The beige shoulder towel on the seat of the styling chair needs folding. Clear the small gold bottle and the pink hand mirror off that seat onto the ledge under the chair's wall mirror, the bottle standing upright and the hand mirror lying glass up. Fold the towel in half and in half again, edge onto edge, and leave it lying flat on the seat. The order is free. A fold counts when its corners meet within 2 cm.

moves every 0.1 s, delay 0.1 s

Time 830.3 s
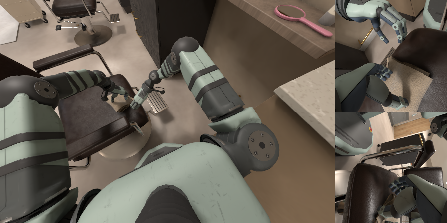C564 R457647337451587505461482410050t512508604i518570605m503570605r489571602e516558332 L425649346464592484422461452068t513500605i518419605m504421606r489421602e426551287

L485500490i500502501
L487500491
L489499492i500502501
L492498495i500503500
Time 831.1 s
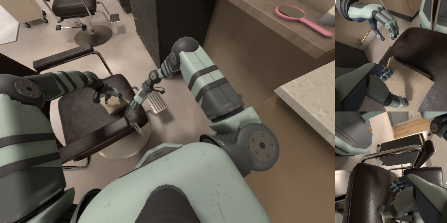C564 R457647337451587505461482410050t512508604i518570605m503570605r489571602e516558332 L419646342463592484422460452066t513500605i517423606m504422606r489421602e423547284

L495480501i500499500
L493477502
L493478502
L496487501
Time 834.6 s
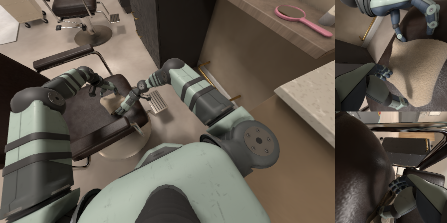C564 R433652332431571510471486405053t512507604i518572605m503573605r489573602e508573328 L409648356458591492422460452066t513500605i518422605m504422606r489421602e423561288

Li500497500
hold
R501499498
R503499494
R505500491
R507500490
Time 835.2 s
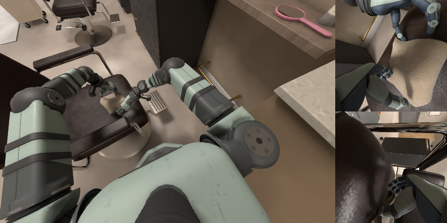C564 R434652330431571510471486405053t512507604i518572605m503573605r489573602e508571328 L409648356458591492422460452066t513500605i518422606m504422606r489421602e423561288

R507499493
R508496497
R507496499
hold
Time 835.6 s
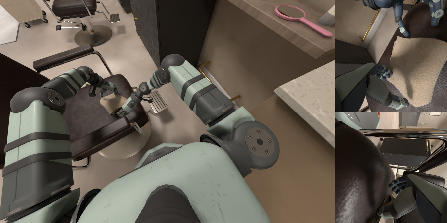C564 R437652328431571510471486405053t512507604i518572605m503573605r489573602e508568328 L409648356458591492422460452066t513500605i518422606m504422606r489421602e423561288

Li500496499
hold
hold
R499500500 L501491498t500504500i500492499m500496500r500496500
R498501500 L503483497499500501500t500502500i500493499m500498500r500498500
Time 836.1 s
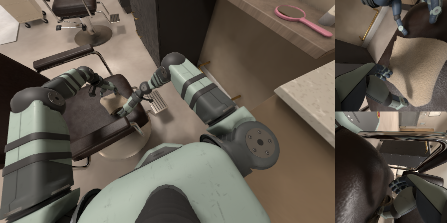C564 R437652328431571510471486405053t512507604i518572605m503573605r489573602e508568328 L409647356458591492422460452068t513501605i517420605m504421606r489420602e423560288

L509485494498500501500t500504500i500491499m500495500r500496500
R499500499 L515491492t500502500i500499500m500497500r500498500
L519495492499499500500t500505499i500499500m500495499r500495500
L520496492499499500500
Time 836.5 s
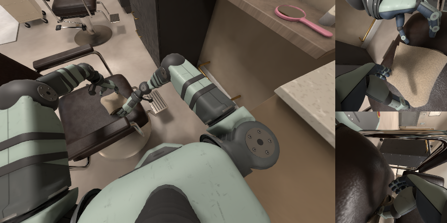C564 R436652328431571510471486405053t512507604i518572605m503573605r489573602e508569328 L414643353458590490422458453078t513505604i518414605m504416605r489416602e426552287

R500499500 L519496492498500500500t500506498i500496499m500494499r500493499
L518496492t500501500i500501500m500499500r500500499
L516501491t500502500i500499500m500497501r500498500e502495499
L512505491t500499501i500501501m500500501r500501500
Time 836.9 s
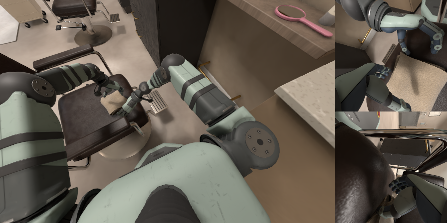C564 R436652328431571510471486405053t512507604i518572605m503573605r489573602e508569328 L421642350458590489422457454081t513509603i518412604m503412605r489412602e428548287

L509508492t500503499i500497499m500497499r500496500
L509507493t500506497i500495497m500494497r500494497
L506507495t500507496i500494496r500493497
L502506498t500505497i500495497m500495498
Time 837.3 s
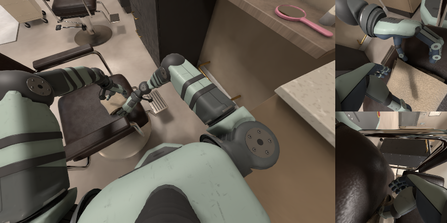C564 R436652328431571510471486405053t512507604i518572605m503573605r489573602e508569328 L425645347458590489422457454081t513514601i518408602m503406603r489406600e428547287

L500506499m500498499
L499506499t501501500
L499506499
L499505499t499500500
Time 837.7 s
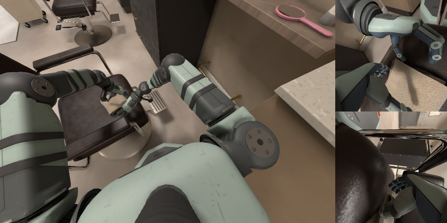C564 R436652328431571510471486405053t512507604i518572605m503573605r489573602e508569328 L425648347458590489422458454081t514516600i518405601m503404602r489404599e428549287

L500502499500499501500t499500500
hold
L501499499500500500500
hold
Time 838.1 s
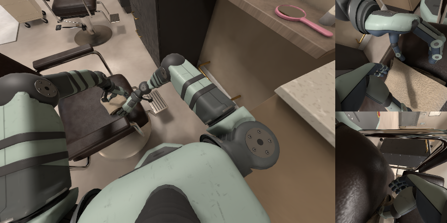C564 R436652328431571510471486405053t512507604i518572605m503573605r489573602e508569328 L424649347457590488423457453081t513516600i518405601m503404602r489404599e429550288

hold
R499500501 L500500500
R498500504
R498499505 L500500499
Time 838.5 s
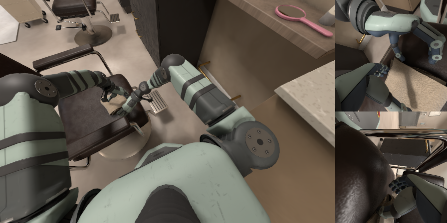C564 R436652330431571510471486405053t512507604i518572605m503573605r489573602e508570328 L424649347457590488423457453081t513516600i518405601m503404602r489404599e428550288

R498499505
R498499504
R498499505
R497499505
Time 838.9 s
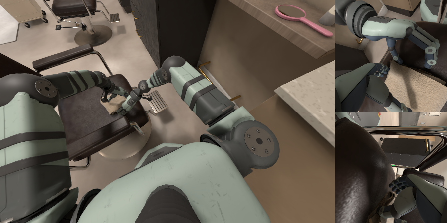C564 R435652332431571510471486405053t512507604i518572605m503573605r489573602e509572328 L424649347457590488423457453081t513516600i518405601m503404602r489404599e428550288

R498499504
R499499502
R500499501
hold
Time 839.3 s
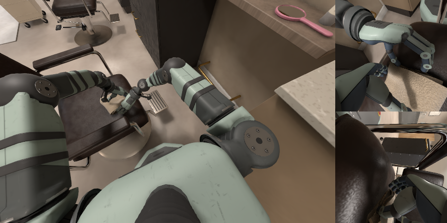C564 R434652333431571510471486405053t512507604i518572605m503573605r489573602e509573328 L424649347457590488423457453081t513516600i518405601m503404602r489404599e428550288

hold
R500501499
R500503500 L500500499
R500504500
R500504500 L500500499
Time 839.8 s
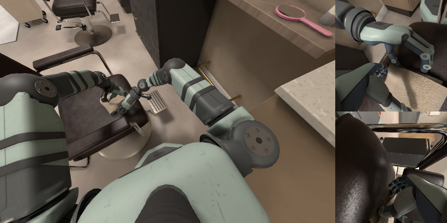C564 R434653333431571510471486405053t512507604i518572605m503573605r489573602e509575328 L424650347457590488423457453081t513516600i518405601m503404602r489404599e428550288

Rt501499500 L500500499
R501501499 L498500498
L497499497
Rt503498501 L497499497
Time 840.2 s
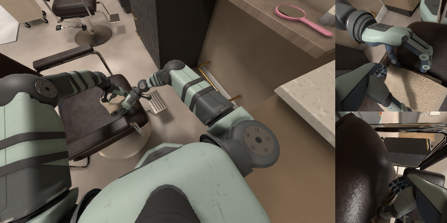C564 R434654334431571510471486405053t511507604i518572605m503573605r489573602e509575328 L424650347457590488423457453081t513516600i518405600m503404602r489404599e428550287

L498499497
L498499497
Rt504498500 Li500501501
hold
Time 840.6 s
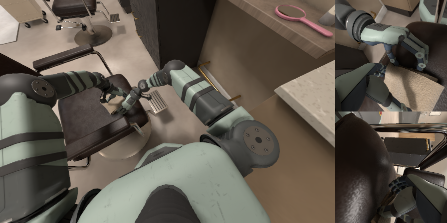C564 R434654334431571511471486405053t511507605i518572605m503573605r489573602e509575328 L423650346457590488423457453081t513516600i518404600m503404602r489404599e427549287

hold
Rt504498500
hold
L500499499i500502501
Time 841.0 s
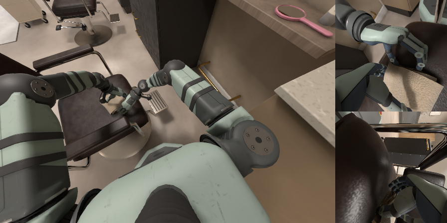C564 R434654334431571511471486405054t512506605i518572605m503573605r489573602e509575328 L423650346457590488423457453081t513516600i517404601m503404602r489404599e427549287

L501495500
L502490500i501502500
L503487501
L502486500i500499499
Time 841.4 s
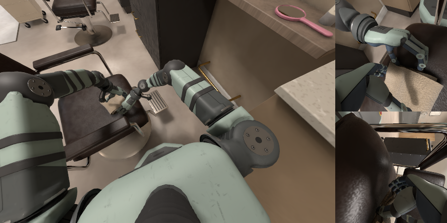C564 R434654334431571511471486405054t513506605i518572605m503573605r489573602e509575328 L423646346457590488423457453081t513516600i518407601m503404602r489404599e428547287

L500483498
L498482495
L495489492
Rt504498499 L493498490
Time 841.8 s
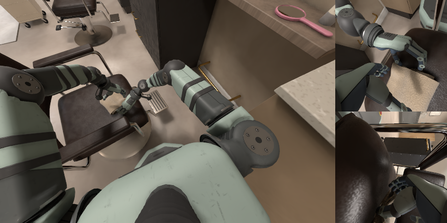C564 R434654334431571511471486405054t513506605i518572605m503573605r489573602e509575328 L422640344457590488423457453081t513516600i518405601m503404602r489404599e427542284

R500501499500500500500 L494505493
L497508498
L499510500
L499510501
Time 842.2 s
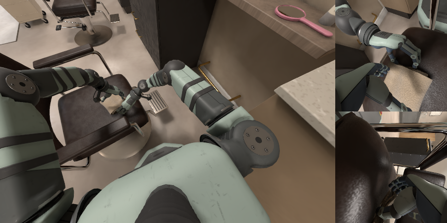C564 R433654334430571511471486405054t513505604i518572605m503573605r489573602e509575328 L420644343457590488423457453081t513516600i518405601m503404602r489404599e426543284

Rt503499501 L496507503
L494505506
L492502508
L490500509
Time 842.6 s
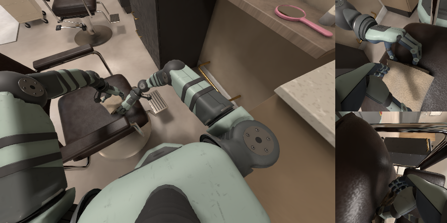C564 R434654334431571511471486405054t513506604i518572605m503573605r489573602e509575328 L418646345457590488423457453081t513516600i518405601m503404602r489404599e425547286

L488499510
L488500510
L488499511
L489499510
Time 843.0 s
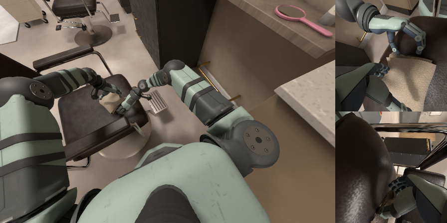C564 R434654334431571511471486405054t513506604i518572605m503573605r489573602e509575328 L413646350458590488423457453081t513516600i518405601m504404602r489404599e424553287

L489499510
Rt503499500 L489499510
L489499510
L489498510
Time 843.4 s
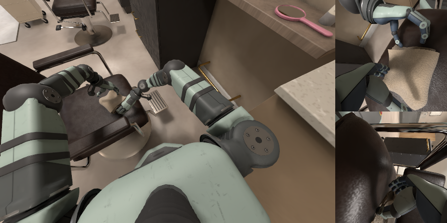C564 R434654334431571511471486405054t513506604i518572605m503573605r489573602e509575328 L408646355458590488423457453081t513516600i518405601m504404602r489404599e424560288

L492493507
Rt503500501 L496487503
L498484501
L498485501
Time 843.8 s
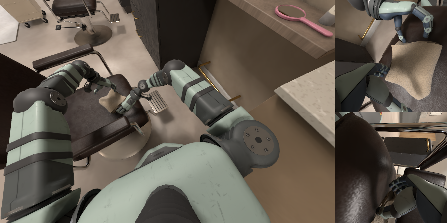C564 R434654334431571511471486405054t513506605i518572605m503573605r489573602e509575328 L406641357458590488423457453081t513516600i518405601m503404602r489404599e423561288

L498490501
hold
Rt503500500
Rt503500499
L502500498
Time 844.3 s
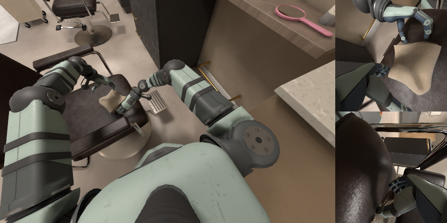C564 R434654334431571511471487405054t513506605i518572605m503573605r489573602e509575328 L405639358457590488423457453081t513516600i518405601m503404602r489404599e423561288

L507500492
R501500499 L513500485
L515501482
L515502482
